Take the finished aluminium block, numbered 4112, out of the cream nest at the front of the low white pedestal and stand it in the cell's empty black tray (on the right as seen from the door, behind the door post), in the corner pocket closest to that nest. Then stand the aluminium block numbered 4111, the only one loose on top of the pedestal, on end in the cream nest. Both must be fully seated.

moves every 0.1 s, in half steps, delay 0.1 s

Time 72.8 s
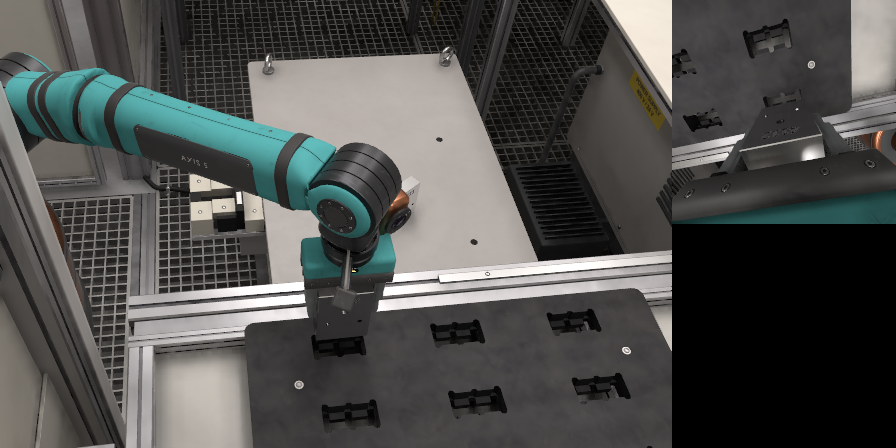C550 R514709388501600500401501486072

R497522493500502500500
R496516497
R498510500
R498506502
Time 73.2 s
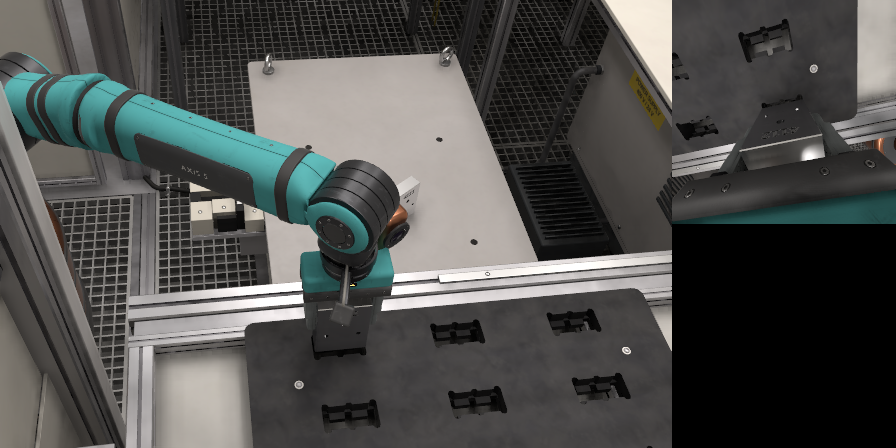C550 R514714386501600500401501487072

hold
hold
hold
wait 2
R498494502
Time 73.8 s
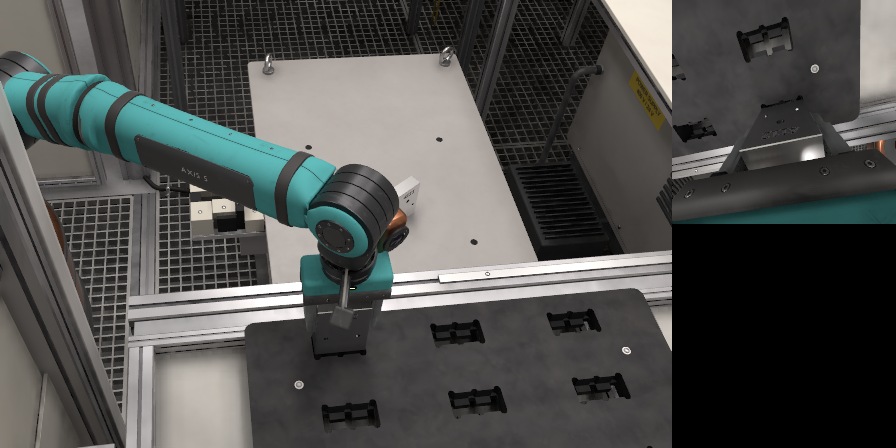C550 R514715386501600500401501487072

R498496500
R498498500
hold
R498498502
R498498502
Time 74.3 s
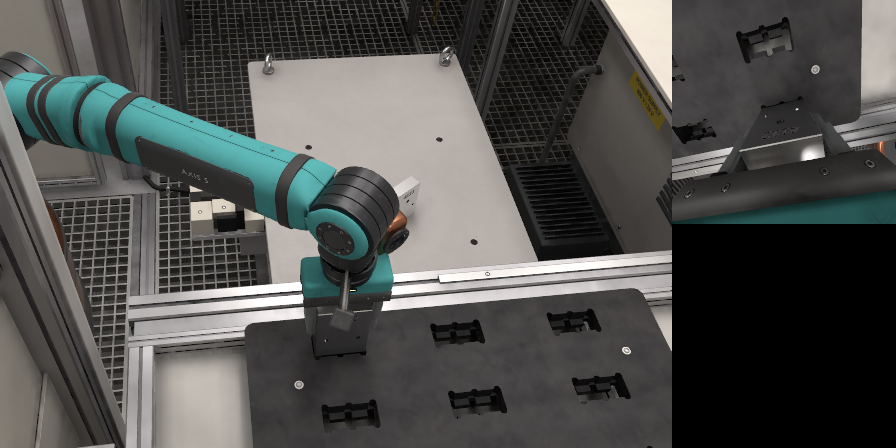C550 R514716386500600500401500487072

R498500502
hold
R498500502
R497500504
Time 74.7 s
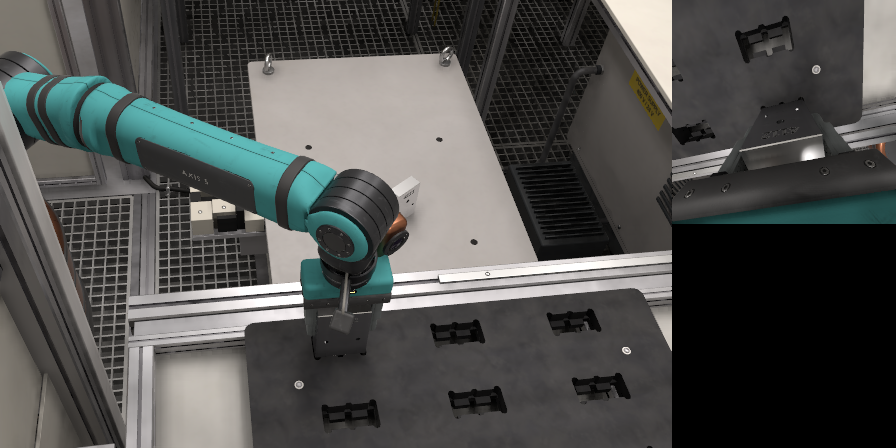C550 R514717386501600500401501487072

R497504504
R498504502
R498506502
R496504501
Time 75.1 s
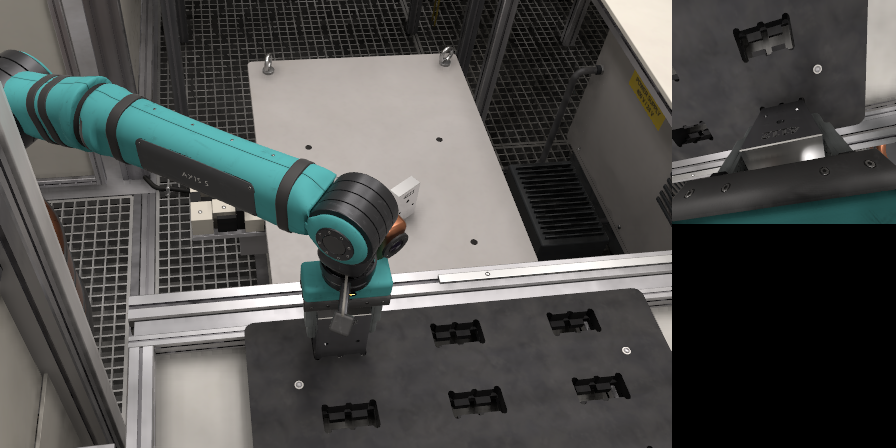C550 R514719386501600500401501487072

R496504501
R496502501
R498500502
R498500502
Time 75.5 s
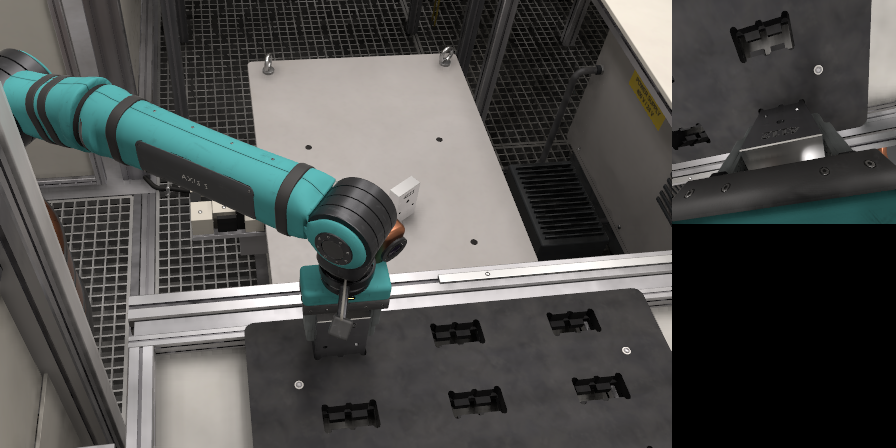C550 R514721386501600500401501487072

hold
R498498502
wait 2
R498496502
R498498502
